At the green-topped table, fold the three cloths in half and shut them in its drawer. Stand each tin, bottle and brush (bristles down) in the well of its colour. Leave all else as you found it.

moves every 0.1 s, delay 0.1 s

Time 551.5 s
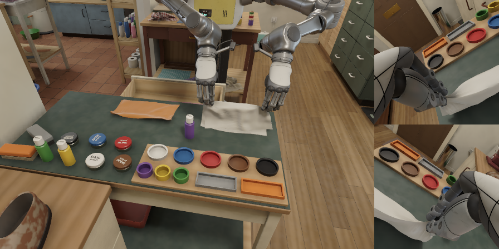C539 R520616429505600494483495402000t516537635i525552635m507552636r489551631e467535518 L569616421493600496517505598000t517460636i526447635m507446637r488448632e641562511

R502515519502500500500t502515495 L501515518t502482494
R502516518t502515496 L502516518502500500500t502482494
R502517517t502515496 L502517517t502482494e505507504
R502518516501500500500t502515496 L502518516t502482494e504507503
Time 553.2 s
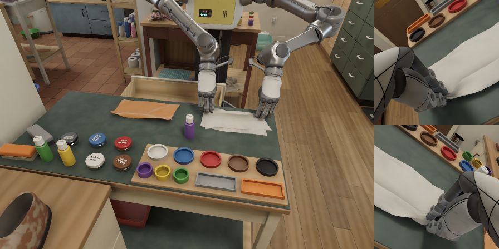C539 R523637446505600499483500402000t516537635i525552635m507552636r489551631e466540517 L571636438495600500517501599000t517460636i526448635m507446637r488448632e649572517

Rt502515496 L499499499494500501500t500499499i499494500m500494499r500492500
Rt502515495 L500497499493500501500t501496499m500498500r500497500
Rt502515495 L499496499492500501500t500499499i500490500m500495500r500495500
Rt502515495 L499495499492500501500t500499499i500494499m500498500r500498500
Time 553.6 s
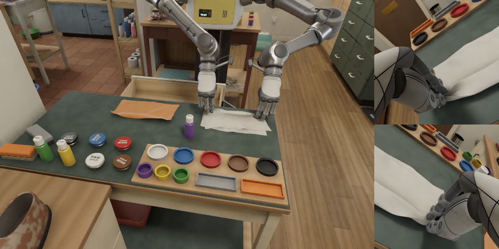C539 R523637446505600499483500402000t516537635i525552635m507552636r489551631e466540517 L571636436494600493517508598000t517459635i525443635m507442635r488442632e650575518

Rt502515496 L499494500493500501500t499504500i500495500m500495500r500495500
Rt502515496 L499495501494500501500t499507500i500496500m500494500r500493500
Rt502515495 L499495501495500501500t498510500i500493500m500491500r500491500
Rt502515495 L499495501t498511500i500491500m500490500r500491500
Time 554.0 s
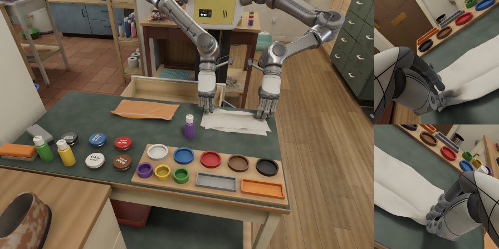C539 R523637446505600499483500402000t516537635i525552635m507552636r489551631e466540517 L571634436492598483517518597009t517461634i525436635m507437635r488437632e652578520

Rt502515495 Lr500493500
Rt502515496
Rt502515496
Rt502515495
